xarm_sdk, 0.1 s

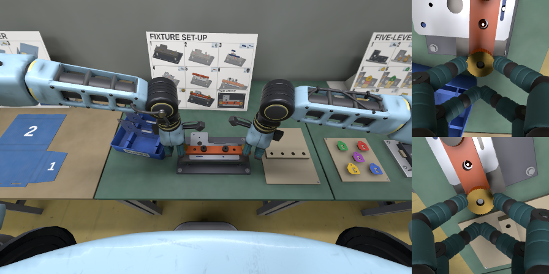R 373 -148 103, 0 1 -100, 93 -36 0, 22, tips 18 -19 130, 19 19 131, -19 4 126, -19 -5 126. L 379 94 103, 0 0 -100, -100 -6 0, 22, tips 20 19 130, 19 -19 130, -19 -5 125, -19 5 126. Base. Head 0 58. Camera 123 0 583, 53 0 -85, 0 -100 0
right.set_servo_cartesian([372.7, -148.1, 102.6, -179.8, -0.3, 69.1])
right.set_gripper_position(166)
right.move_thumb(18.4, -18.8, 129.8)
right.move_index(18.6, 19.2, 130.5)
right.move_middle(-18.6, 4.4, 126.4)
right.move_ring(-18.6, -5.3, 126.3)
left.set_servo_cartesian([378.9, 94.0, 102.7, -179.9, 0.1, -86.6])
left.set_gripper_position(168)
left.move_thumb(19.7, 19.1, 129.6)
left.move_index(18.6, -19.2, 130.4)
left.move_middle(-18.6, -4.8, 125.4)
left.move_ring(-18.6, 5.0, 125.8)
base.move(0.0, 0.0, 0.0)
head.move(0.1, 58.2)

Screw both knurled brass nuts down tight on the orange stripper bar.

right.set_servo_cartesian([366.3, -145.0, 103.1, -179.7, -0.3, 47.9])
right.set_gripper_position(54)
right.move_thumb(18.6, 8.6, 116.1)
right.move_index(18.6, -21.7, 104.5)
right.move_middle(-18.6, -22.2, 106.2)
right.move_ring(-18.6, 21.2, 106.6)
left.set_servo_cartesian([384.1, 93.9, 103.1, -179.9, 0.1, -102.5])
left.set_gripper_position(57)
left.move_thumb(19.2, -7.9, 116.6)
left.move_index(16.6, 21.6, 104.4)
left.move_middle(-18.6, 19.1, 108.8)
left.move_ring(-18.6, -18.6, 109.0)
base.move(-0.1, -0.1, 0.0)
